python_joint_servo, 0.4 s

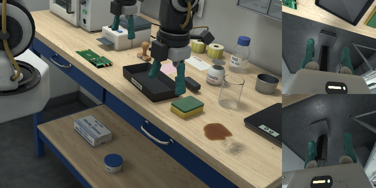R joints 15 12 -6 124 2 44 -22, 372 -296 255, 0 0 -100, 0 -100 0, 72. L joints -9 45 3 81 -2 54 12, 544 85 216, 0 0 -100, 0 -100 0, 72. Torso joints 845. Camera -154 -789 617, 59 64 -49, 77 -63 10
right.servo_j([0.268, 0.211, -0.098, 2.168, 0.030, 0.764, -0.386])
right.gripper.move(0.072)
left.servo_j([-0.157, 0.780, 0.049, 1.407, -0.043, 0.950, 0.216])
left.gripper.move(0.072)
torso.move(0.845)

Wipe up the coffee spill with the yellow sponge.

right.servo_j([0.271, 0.205, -0.096, 2.170, 0.029, 0.768, -0.385])
left.servo_j([-0.155, 0.773, 0.052, 1.409, -0.045, 0.954, 0.218])
torso.move(0.802)
